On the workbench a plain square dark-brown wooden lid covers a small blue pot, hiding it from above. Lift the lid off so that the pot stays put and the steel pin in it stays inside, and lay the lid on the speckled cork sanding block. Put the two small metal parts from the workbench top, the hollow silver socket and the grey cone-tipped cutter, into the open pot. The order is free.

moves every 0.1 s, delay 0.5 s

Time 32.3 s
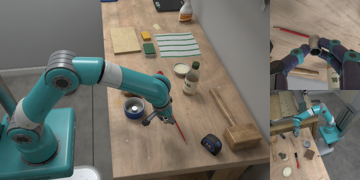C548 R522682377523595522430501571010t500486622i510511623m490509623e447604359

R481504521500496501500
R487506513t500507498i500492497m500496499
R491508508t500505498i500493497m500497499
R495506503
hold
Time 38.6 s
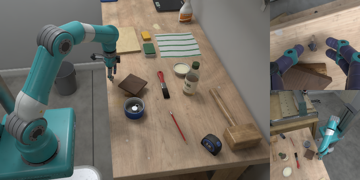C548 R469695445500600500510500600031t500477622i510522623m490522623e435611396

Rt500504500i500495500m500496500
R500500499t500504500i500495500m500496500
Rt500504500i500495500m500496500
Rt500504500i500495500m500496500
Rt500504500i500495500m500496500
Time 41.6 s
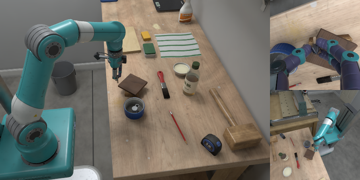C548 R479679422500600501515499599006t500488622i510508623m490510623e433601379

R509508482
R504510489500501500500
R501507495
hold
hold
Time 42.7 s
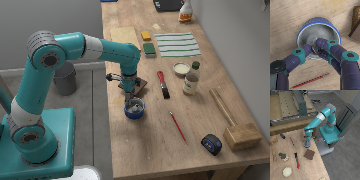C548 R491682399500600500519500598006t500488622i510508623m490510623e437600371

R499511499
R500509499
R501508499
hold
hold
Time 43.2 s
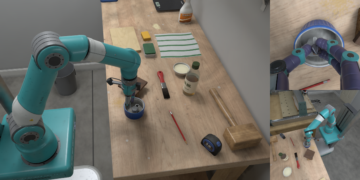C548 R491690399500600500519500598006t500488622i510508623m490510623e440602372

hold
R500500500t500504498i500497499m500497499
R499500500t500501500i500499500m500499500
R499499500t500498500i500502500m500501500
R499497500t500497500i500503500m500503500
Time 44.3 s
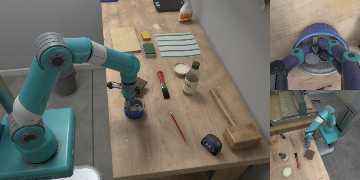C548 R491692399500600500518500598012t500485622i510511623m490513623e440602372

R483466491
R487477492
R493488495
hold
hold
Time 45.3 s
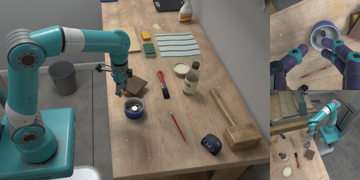C548 R483667395500600500519500598017t500484622i510516623m490515623e426595365

hold
hold
hold
hold
hold
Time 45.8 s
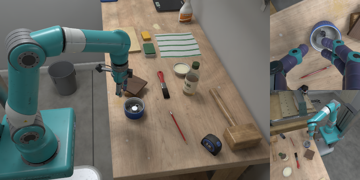C548 R483667395500600500519500598017t500484622i510516623m490515623e426595365

hold
hold
hold
hold
hold
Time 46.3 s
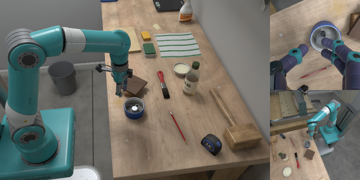C548 R483667395500600500519500598017t500484622i510516623m490515623e426595365

done
